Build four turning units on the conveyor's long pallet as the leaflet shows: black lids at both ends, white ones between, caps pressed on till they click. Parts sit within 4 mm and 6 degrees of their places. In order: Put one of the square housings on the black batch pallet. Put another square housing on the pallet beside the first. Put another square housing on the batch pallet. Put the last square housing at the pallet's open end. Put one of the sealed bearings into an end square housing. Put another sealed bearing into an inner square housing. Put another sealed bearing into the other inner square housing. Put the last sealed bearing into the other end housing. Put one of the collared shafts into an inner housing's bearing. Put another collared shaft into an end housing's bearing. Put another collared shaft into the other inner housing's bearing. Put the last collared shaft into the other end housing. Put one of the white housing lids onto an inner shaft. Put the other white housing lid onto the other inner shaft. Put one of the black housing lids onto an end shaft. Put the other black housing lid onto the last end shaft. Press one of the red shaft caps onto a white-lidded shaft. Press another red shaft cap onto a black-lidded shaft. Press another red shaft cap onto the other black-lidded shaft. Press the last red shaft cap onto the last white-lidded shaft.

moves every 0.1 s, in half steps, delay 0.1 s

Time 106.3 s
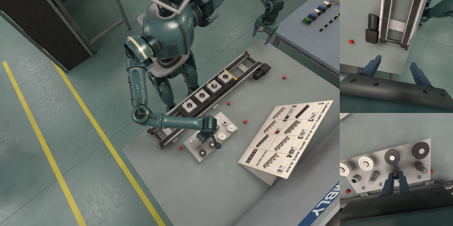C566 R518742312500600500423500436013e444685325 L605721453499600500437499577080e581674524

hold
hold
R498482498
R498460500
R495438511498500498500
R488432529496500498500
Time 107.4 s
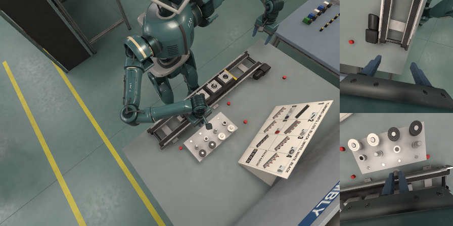C566 R509727332508599490423500436013e430680324 L605721453499600500437499577080e581674524

R463500586491500493500e474502501
R463502588491500493500
R461502584491500491500
R466504576491500493500
R472506563493500495500
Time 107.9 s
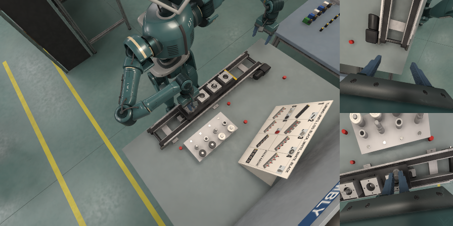C566 R499727354516597480423500437013e427681324 L605721453499600500437499577080e581675524

R485510542496500498500
R491514523498500498500
R497512510
hold
hold
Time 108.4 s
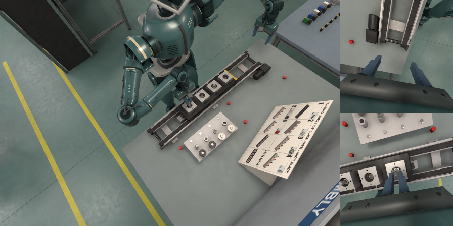C566 R496730360518596478423500437013e428683324 L605721453499600500437499577080e581675524

hold
hold
R500516500
R498532502
R498530502
R500518500
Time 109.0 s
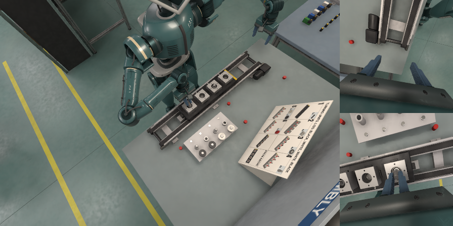C566 R496734361518596478423500436013e428686324 L605721453499600500437499577080e581675524

R500512502
R498508504504500502500
R498506502511500509500
R502504496520500517500
R507504493526500521500
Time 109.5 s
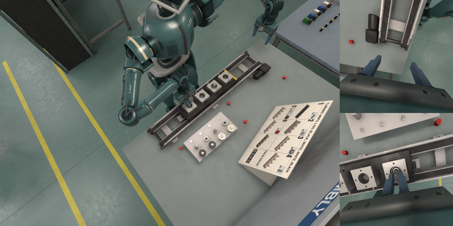C566 R496737361511598486423500437013e428686325 L605721453499600500437499577080e581675524

R507506493526500521500
R505506495518500514500
R502506496509500507500
R500504498e502496500
Re500494500
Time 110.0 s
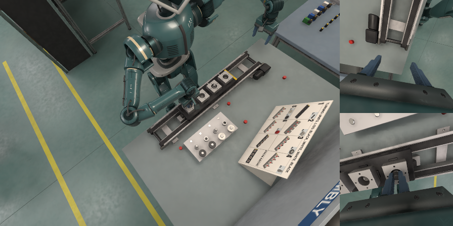C566 R497737360500600500423500436013e430686324 L605721453500600500437499577080e581674524

hold
hold
hold
R500504498500500500514
R500504498500500500511
hold
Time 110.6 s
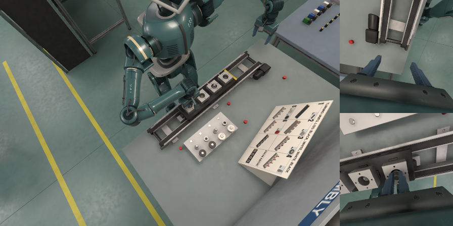C566 R497738359500600500423500436022e430686324 L605721453499600500437499577080e581674524

hold
hold
hold
R500482500
R501464494
R504454470
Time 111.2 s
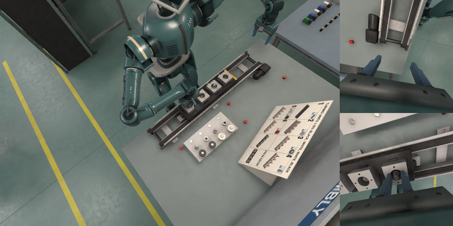C566 R497735359500600500423500436024e430684324 L605721453499600500437499577080e581674524

R509456443
R512474417
R516492401
R517500393
R515498391
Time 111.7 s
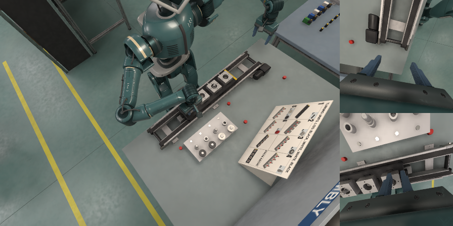C566 R500728340500600501423500436024e427680324 L605721453499600500437499577080e581674524

R513498397
R512500401
R516504403
R516510405
R512520421
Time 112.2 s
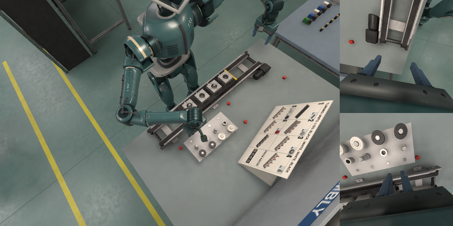C566 R504729313500600501423500436024e430680324 L605721453500600500437499577080e581674524

R507530440
R507532461
R505524476
R503512490
R502504498498500500500
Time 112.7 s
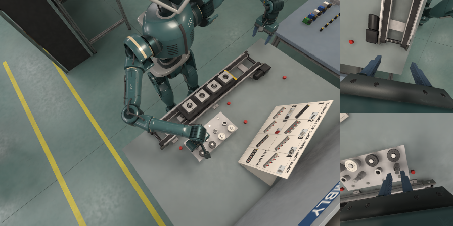C566 R505735300500600500423500436024e434682324 L605721453499600500437499577080e581674524

hold
R500500500
hold
hold
R496516501
R494530503
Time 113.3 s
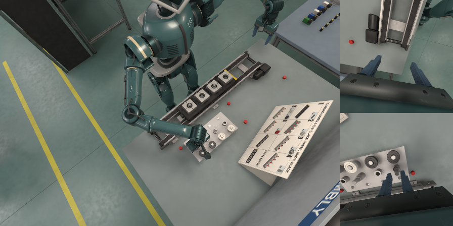C566 R505735300500600500423500436024e434682324 L605721453499600500437499577080e581674524

R494534503
R498528502
R498516502
hold
R500500500
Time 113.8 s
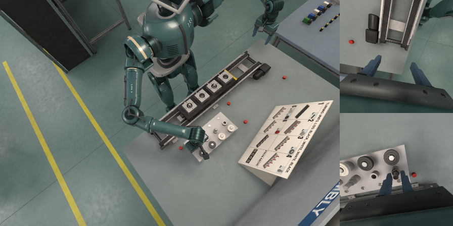C566 R504742301500600500423500436024e433685324 L605721453499600500437499577080e581674524

hold
R500500500500500500476
hold
hold
hold
hold
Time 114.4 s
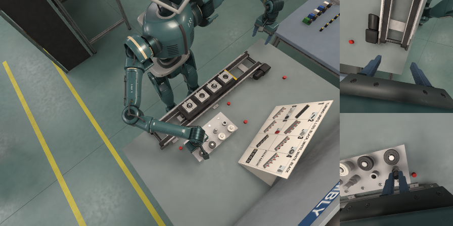C566 R504742301500600500423500436013e433685324 L605721453499600500437499577080e581674524

hold
R500478498
R500456502
R501434522498500498500
R506430551497500496500e484466496
R511452578495500495500e484478498
